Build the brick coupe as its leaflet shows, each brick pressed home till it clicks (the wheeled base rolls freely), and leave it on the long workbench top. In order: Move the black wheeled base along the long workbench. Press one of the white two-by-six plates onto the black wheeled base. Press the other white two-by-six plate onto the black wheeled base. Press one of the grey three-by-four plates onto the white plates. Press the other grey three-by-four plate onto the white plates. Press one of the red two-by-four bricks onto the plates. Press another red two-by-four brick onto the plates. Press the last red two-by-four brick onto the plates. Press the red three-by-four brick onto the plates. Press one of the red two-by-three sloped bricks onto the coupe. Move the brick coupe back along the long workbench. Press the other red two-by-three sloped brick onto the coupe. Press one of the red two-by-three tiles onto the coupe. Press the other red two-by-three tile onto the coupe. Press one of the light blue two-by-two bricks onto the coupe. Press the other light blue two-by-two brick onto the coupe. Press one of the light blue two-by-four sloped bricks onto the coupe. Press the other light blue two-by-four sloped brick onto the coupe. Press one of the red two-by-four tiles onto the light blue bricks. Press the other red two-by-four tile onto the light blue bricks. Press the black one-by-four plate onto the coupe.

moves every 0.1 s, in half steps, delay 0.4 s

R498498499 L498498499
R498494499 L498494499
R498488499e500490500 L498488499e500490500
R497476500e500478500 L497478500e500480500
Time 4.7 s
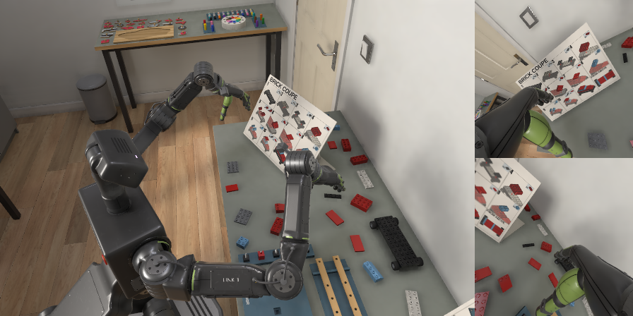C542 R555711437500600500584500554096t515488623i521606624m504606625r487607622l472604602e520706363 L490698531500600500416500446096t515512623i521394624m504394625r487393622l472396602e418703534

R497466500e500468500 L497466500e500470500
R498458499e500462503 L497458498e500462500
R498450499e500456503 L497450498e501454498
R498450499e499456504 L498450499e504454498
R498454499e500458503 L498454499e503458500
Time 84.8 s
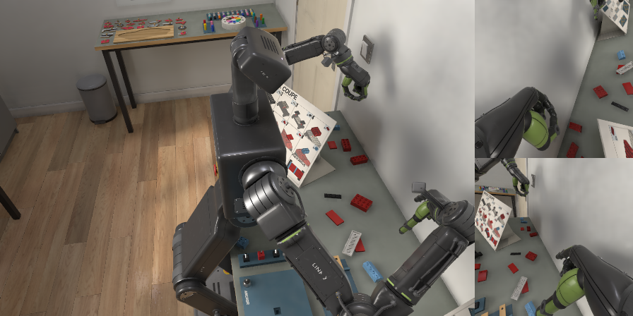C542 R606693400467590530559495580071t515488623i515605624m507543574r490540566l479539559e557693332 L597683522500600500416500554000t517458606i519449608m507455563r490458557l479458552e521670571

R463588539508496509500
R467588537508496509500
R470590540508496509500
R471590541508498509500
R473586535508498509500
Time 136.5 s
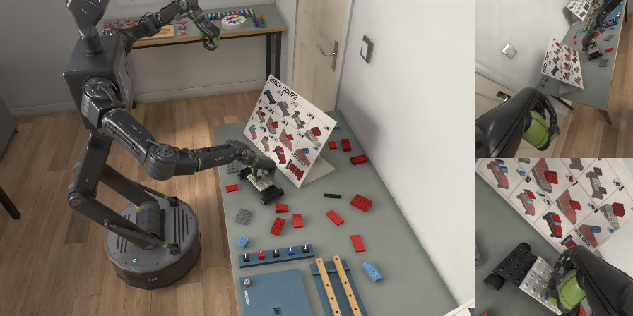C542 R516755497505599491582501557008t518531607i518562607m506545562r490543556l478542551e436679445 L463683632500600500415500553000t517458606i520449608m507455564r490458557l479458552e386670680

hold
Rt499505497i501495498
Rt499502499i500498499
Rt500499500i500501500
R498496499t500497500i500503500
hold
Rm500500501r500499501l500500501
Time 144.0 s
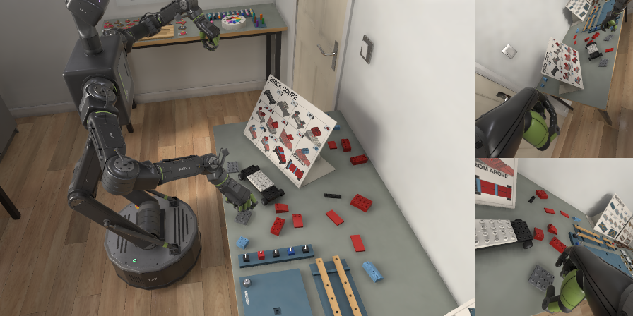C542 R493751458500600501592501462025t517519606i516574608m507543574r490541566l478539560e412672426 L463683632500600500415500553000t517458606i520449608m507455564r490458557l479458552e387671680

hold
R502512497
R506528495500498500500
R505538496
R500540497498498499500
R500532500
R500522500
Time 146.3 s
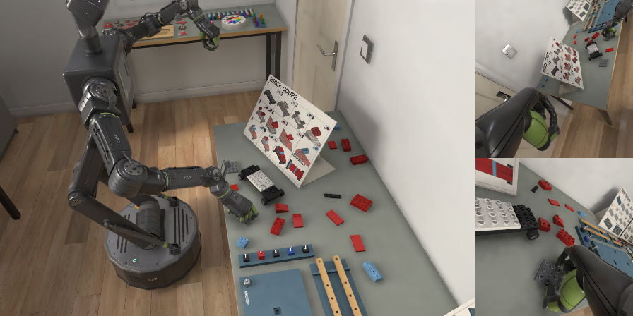C542 R494764457500600500592500462021t517521606i517572607m507543568r490541560l479540555e415678428 L463683632500600500415500553000t517458606i520449608m507455564r490458557l479458552e387671680

R526446525500518500500m500500497r500501498l500501498
R544440541500530500500
R555438549500534500500t501504499i501495499m500501499
R560440553497536500500r500500499l500500499
R563444556497536500500t500505498i501494498
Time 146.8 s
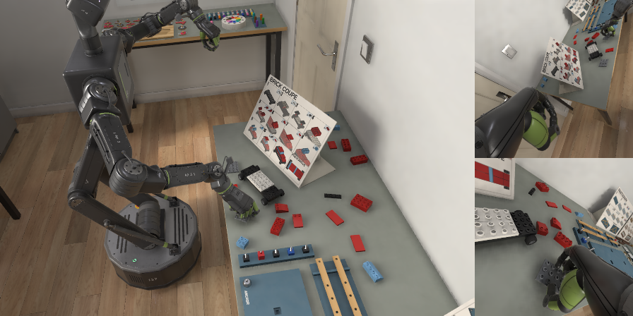C542 R496759458500600500590500457019t517523606i517570607m507544565r490542558l478541553e415678428 L463683632500600500415500553000t517458606i520449608m507455564r490458557l479458552e387671680

R565454554500536500500m500500499e578504576
R558488546500536500500
R548526536498532499500
R526544522498524499500
R508542509498514499500
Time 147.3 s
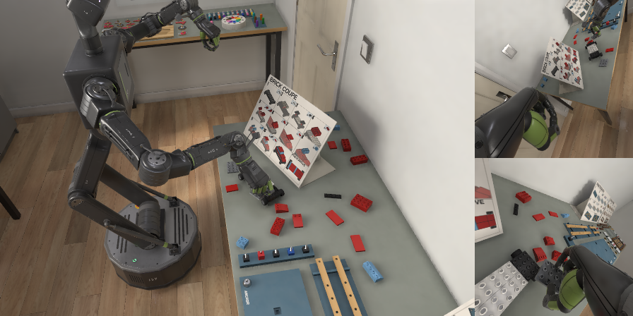C542 R512744472500600500572500430020t517523606i517570607m507545563r490543556l478542551e432681441 L463683632500600500415500553000t517458606i520449608m507455564r490458557l479458552e387671680

R500524500
hold
R497500498
hold
hold
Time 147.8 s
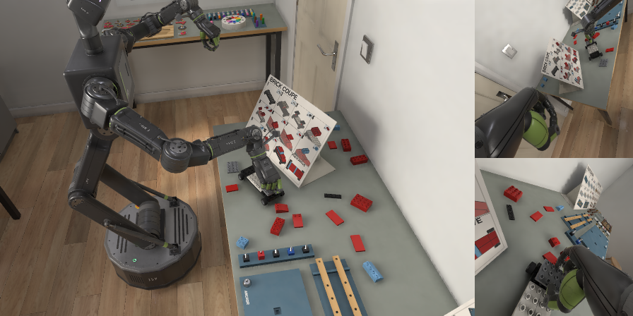C542 R521751479499600499554500416019t517523606i517570607m507545562r490543556l478542551e444686459 L463683632500600500415500553000t517458606i520449608m507455564r490458557l479458552e386670681

hold
R500502497500498500500
R500506497500494500500
R500508497
R500508500
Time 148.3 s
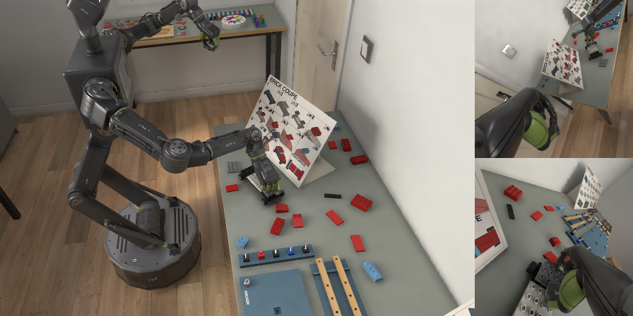C542 R521751479500600499554499416019t517523606i517570607m507545562r490543556l478542551e444686459 L463683632500600500415500553000t517458606i520449608m507455564r490458557l479458552e386670681

hold
R498500499
hold
hold
hold
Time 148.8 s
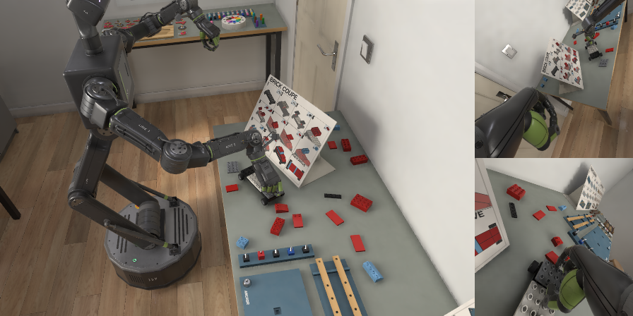C542 R521754479500600499556499417019t517523606i517570607m507545562r490543556l478542551e443687460 L463683632500600500415500553000t517458606i520449608m507455564r490458557l479458552e386670681

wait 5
R499500502
R499502502
R497502500
hold
R497500500
R498502499
R498504499
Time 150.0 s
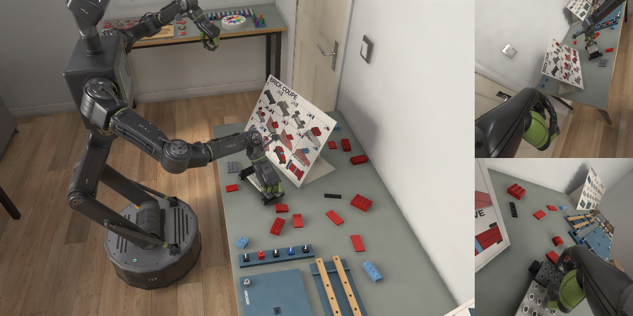C542 R522754479500600499556499417019t517523606i517570607m507545562r490543556l478542551e444688460 L463683632500600500415500553000t517458606i520449608m507455564r490458557l479458552e386670681

R498498499
hold
hold
hold
hold
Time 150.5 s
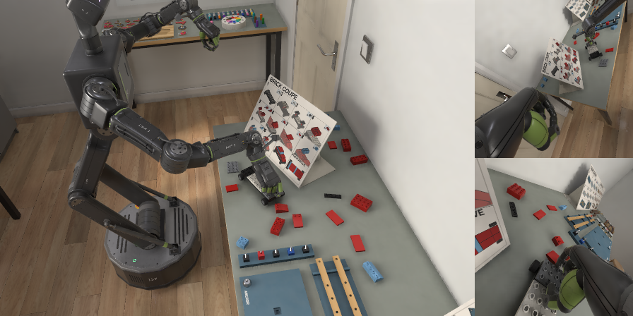C542 R522755479500600499556499417019t517523606i517570607m507545562r490543556l478542551e444688460 L463683632500600500415500553000t517458606i520449608m507455564r490458557l479458552e386670681

hold
hold
R497496500
hold
R498494499
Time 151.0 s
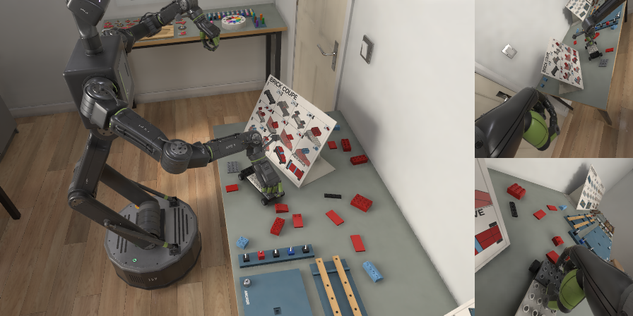C542 R522755479500600499556499417019t517523606i517570607m507545562r490543556l478542551e444688460 L463683632500600500415500553000t517458606i520449608m507455564r490458557l479458552e386671680

R500496497501498498500
hold
R498498499500500500500
R497498500
R497500500
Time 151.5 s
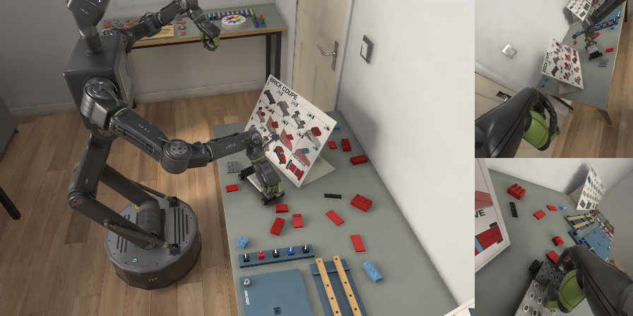C542 R522754479500600499557499418019t517523606i517570607m507545562r490543556l478542551e444688460 L463683632500600500415500553000t517458606i520449608m507455564r490458557l479458552e386671681

hold
R497500500
R496502502
hold
R496504499
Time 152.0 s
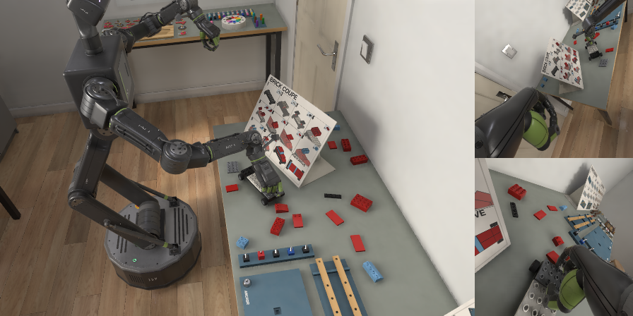C542 R522754479500600499557499418019t517523606i517570607m507545562r490543556l478542551e443688460 L463683632500600500415500553000t517458606i520449608m507455564r490458557l479458552e386670681

R497506498
R498498499
hold
hold
hold
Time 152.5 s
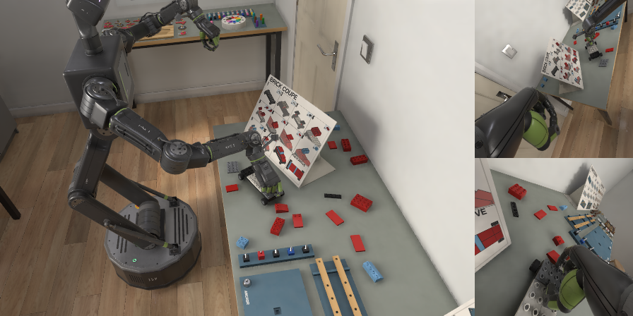C542 R521755480500600499557499418019t517523606i517570607m507545562r490543556l478542551e443688460 L463683632500600500415500553000t517458606i520449608m507455564r490458557l479458552e386670681

hold
hold
Rt499504499i501495498
Rt500501500i501498500
Rt500499500i500501500
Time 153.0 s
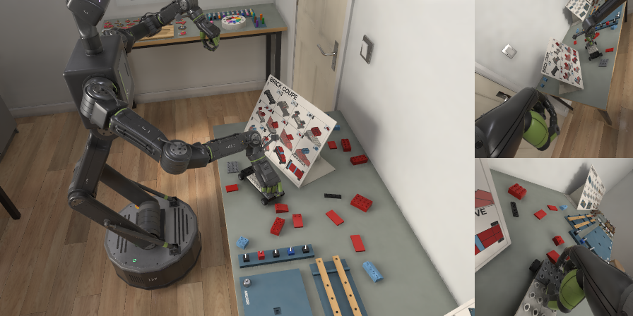C542 R521755479500600499557499418019t517523606i517570607m507545562r490543556l478542551e443688460 L463683632500600500415500553000t517458606i520449608m507455564r490458557l479458552e387671680

Rt500497500i500503500
R498498499
Rm500499502r500499501l500499501
hold
R497492498m500500501r500500501
R497486498
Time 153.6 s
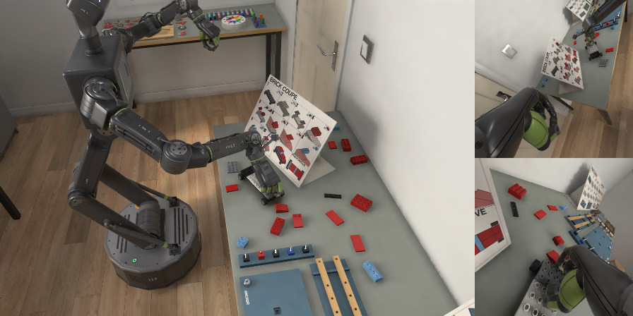C542 R521755479500600499557499418021t517522606i517572607m507545562r490543556l478542551e443688460 L463683632500600500415500553000t517458606i520449608m507455564r490458557l479458552e386671680

Rm500500504r500499504l501500502
Rm500499507r500499504l501498503
Rt499500500m500499507l501499505
Rm500500505r500500502
Rt500504500i500497500m500500504r500499505l500500504
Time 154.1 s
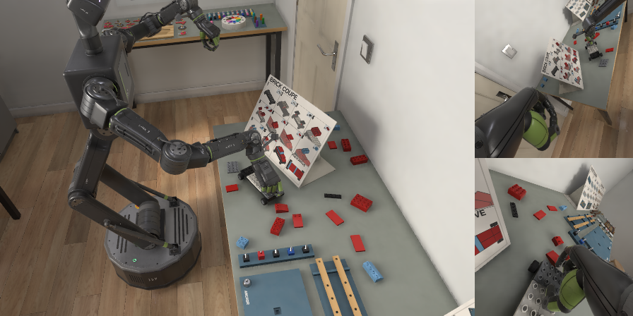C542 R521754479500600499557499418024t517520606i517573607m507544564r490542557l478541552e443688459 L463683632500600500415500553000t517458606i520449608m507455564r490458557l479458552e386670681

Rt501512500i501489501
Ri501489501
Rt501508500i501489500
Rt500504500i500495500
Rt500503500i500497500
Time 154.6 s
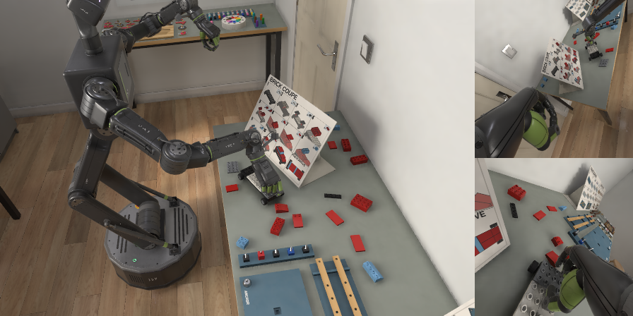C542 R521753479500600499557499418022t516521606i517573607m507543573r490541563l479539558e443687459 L463683632500600500415500553000t517458606i520449608m507455564r490458557l479458552e386670681

Rt500498499i501495498m500500499
Rt500496500i500499500m499500500
Rt500501499i500497499
Rt501511495i502492495m500500498r500501498l501500498
Rt500503500i500501500m500501500r499500500l501500500
